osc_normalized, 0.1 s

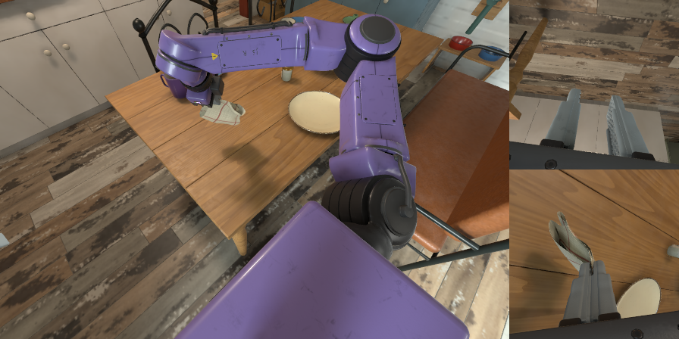R 529 -304 954, 30 -43 -85, 47 -71 53, 2. L 530 269 915, 54 -6 -84, 11 99 0, 32. Camera 101 -48 1335, 39 -38 -84, -69 -72 0

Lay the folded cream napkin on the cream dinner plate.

[-0.027, -0.139, -0.009, -0.016, -0.006, 0.021, 1.00, 0.000, 0.000, 0.000, 0.000, 0.000, 0.000, 0.33]
